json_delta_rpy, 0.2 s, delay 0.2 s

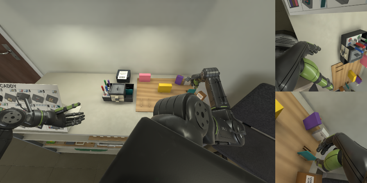R -19 -747 108, -24 -14 -96, 51 -86 0, 17, tips 15 31 124, 24 63 125, 6 63 125, -10 40 66, -22 39 59. L 463 -144 183, -43 -88 -20, -28 -8 96, 96, tips 15 12 123, 21 -106 124, 4 -106 125, -13 -107 122, -28 -104 102. Base. Head -58 47. Camera 63 -71 621, 36 -58 -73, -85 -53 0

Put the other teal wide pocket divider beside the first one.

{"right": {"position": {"x": -0.2, "y": -0.9, "z": -20.2}}}
